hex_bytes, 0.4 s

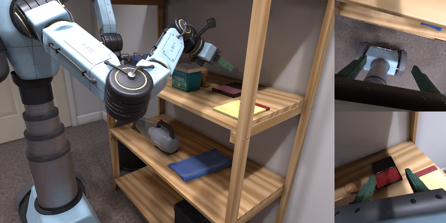R 188 168 820, 77 53 36, 42 1 -91, 71. L -218 320 966, -1 100 0, 59 1 -81, 110. Camera 1132, 0 38 92, 100 0 0

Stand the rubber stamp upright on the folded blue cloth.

87835789094753F6D059A800800800800800800000
